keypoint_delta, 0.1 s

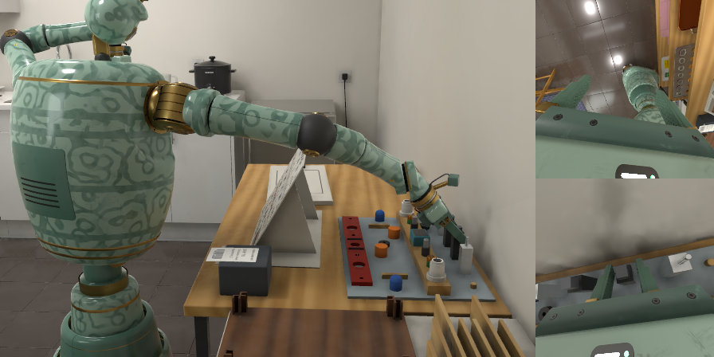R 474 539 1287, 69 72 -6, -8 0 -100, 37. L -496 240 1814, 0 100 0, 86 0 -51, 110. Base. Camera 609, 0 28 96, 100 2 0

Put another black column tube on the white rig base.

R500516500 L500500500 B500500500
